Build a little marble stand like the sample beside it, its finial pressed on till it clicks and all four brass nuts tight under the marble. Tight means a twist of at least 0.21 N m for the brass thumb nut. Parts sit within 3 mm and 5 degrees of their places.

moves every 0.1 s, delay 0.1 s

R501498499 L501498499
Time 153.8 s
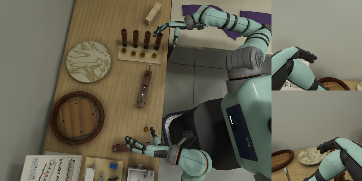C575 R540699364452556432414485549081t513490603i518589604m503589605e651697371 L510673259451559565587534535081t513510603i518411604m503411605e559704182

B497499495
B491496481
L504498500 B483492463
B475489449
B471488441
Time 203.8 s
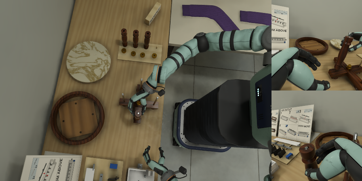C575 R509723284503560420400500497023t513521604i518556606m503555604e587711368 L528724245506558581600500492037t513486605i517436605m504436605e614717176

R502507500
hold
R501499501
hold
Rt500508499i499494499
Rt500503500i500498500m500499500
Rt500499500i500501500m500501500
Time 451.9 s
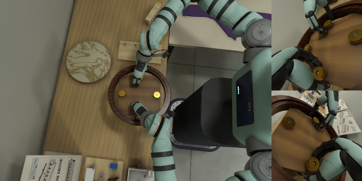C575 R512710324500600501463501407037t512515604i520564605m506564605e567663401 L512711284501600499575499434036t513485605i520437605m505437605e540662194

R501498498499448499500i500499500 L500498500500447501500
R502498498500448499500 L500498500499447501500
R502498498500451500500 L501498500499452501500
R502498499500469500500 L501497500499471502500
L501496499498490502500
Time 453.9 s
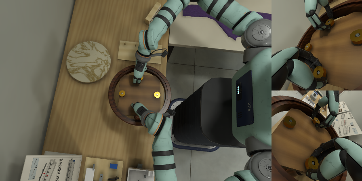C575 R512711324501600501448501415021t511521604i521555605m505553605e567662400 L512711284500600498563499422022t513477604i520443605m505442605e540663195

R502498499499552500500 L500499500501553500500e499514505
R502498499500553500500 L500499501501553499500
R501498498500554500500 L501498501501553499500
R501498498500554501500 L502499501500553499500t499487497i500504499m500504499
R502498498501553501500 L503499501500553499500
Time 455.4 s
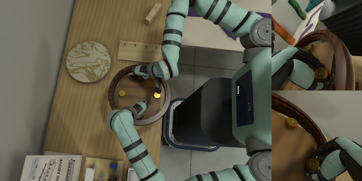C575 R512710324500600499407500536024t509519604i520557605m505555606e555651385 L512711285499600500434500425026t514482605i520444605m506443604e535670210

R501499499500458500500t501497500i500503500m500502500 L501498499499457500500t500502499i500497500m500497500
R501499500500451500500t501494500i500505500m500507499 L501498499500450500500t500504499i500495500m500495500
R501499501500448501500t502495500i500505500m501508499 L501498499501449500500t500503500i500495500
R500499501499447501500t502498500m501505500 L501499499501448500500m500497501
R500499501499448500500 L502499500501448500500t499500501
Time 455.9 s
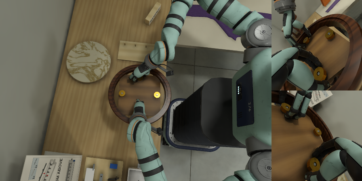C575 R512711323501600501412501453036t511514604i520562605m505564605e565658399 L512711284500600498514498401035t513485604i520438605m506438604e540667196

R499499501499448500500t501501500 L501498500501448501500
R499498500499448500500 L501498500500448501500
R500498499499448500500 L501498500500447500500
R501498499499448499500 L500498500500447501500
R502499499500448499500 L501498500500448501500
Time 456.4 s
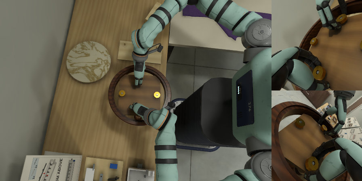C575 R511710323499600500492500400036t512515604i520563605m506564605e565664398 L512711285502600500591499459036t513485605i520437605m506437605e538660198

R503498498500448500500 L501498499499448501500
R502498498500459500500 L501498499498459501500
R502498499501481499500 L501497499498481501500m500499500
R502498499501495499500 L501497499499495501500
hold
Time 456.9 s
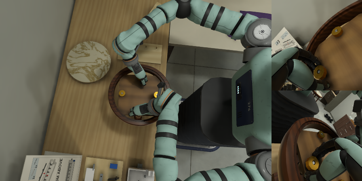C575 R512710323500600499556499417036t512515604i520563605m506564605e555667384 L512711284500600500597500524036t513485605i520437605m506437605e533651217

hold
R501499499501502500500t500505500i500494500m500494500 L501499500499502500500t500493500i500504501m500506500
R501499500500505500500t500511500i500489500m500488500 L501499500500504500500t500487500i500510501m500512500
R501499500500511500500t500511500i500488500m500488500 L501499500500510500500i500511501m500512500
R502498500500519500500t500501500i500499500m500499499 L502499500500519500500t500494500i500504500m500500499
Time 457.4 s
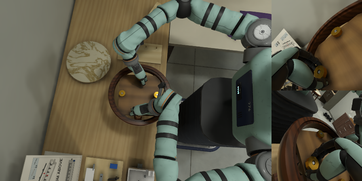C575 R512711323500600499551499414024t512520604i520557606m506556606e555667384 L512710284500600500598500519024t513478605i520442606m506442606e533651216

R502498500500533500500t501505498i499498498m499500498 L502499500500533500500t500496498i499503498m500502498
R501499500500546500500t503511497i499496498m499498498 L502499500500547499500t501490497i499505498m500505498
R501498500500552500500t503513496i499495498m500496498 L501499499500553500500t502486495i499508497m499509497
R502498500500553500500t503513497i499494499m500495499 L501499499501553500500i499508498
R502498500500553501500i499493499 L501499499501553500500t502486496
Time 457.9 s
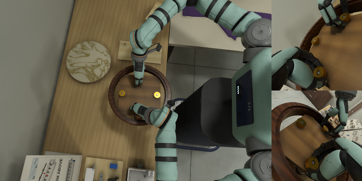C575 R511711324501600501476501403021t511522604i520556605m505554604e564665397 L512711285501600498584498445022t513477605i520443605m505442605e538661200

R502498499499553501500t504513497 L501498500501554500500
R502498499499552500500 L500498500501553500500t501486496
R501498499499552500500i499494498 L500499500501552500500
R501499498500553501500 L501498501501553499500
R502498497500554501500e475489471 L502498501501553499500
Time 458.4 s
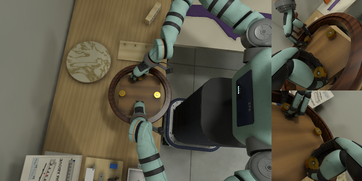C575 R512711324501600499405501468021t510521604i520555605m505554605e566657400 L511711284500600498498498400022t514478605i520444605m505444605e540665195

R502498497500554500500 L502499501501554499500
R501498498501549500500t507513497 L502498501500550500500t499484496i500505499m501505499
R501498498502530501500 L502498501500531500500
R501497497 L503498501
R501497497501502500500
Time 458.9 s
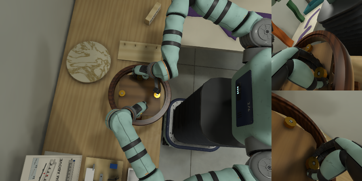C575 R512711324500600499410500544021t510521604i520556605m505555605e555649384 L511711285500600500428500431022t514479605i520445605m506445605e535669211

R501498498
Rt506510498i499495499 Lt498487497i499503499m500503499
R500498498500499500500t502503500i500498500m500498500 L502498501500499500500t499496499i500501500m500501500
R500498498500496500500t500499500i500501500m500501500 L502498501500497500500t500501500i500499500m500499500
R501498498500487500500t500499500m500501500 L502499500500488500500t500501500i500498500m500498500
